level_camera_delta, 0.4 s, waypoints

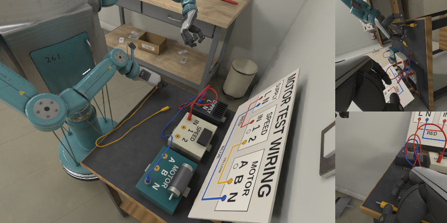R -3 555 619, 30 81 51, 86 1 -51, 11, tips 17 28 106, 18 65 108, 6 44 74. L 164 415 717, 66 50 -57, 65 1 76, 12, tips 17 -28 106, 17 -66 108, 6 -44 74. Base. Camera 579, 5 77 64, 100 -7 0

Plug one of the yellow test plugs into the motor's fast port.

R504526503500500500500t500499500i500499500m500500500 L500500500t500501500i500500500 B500500500
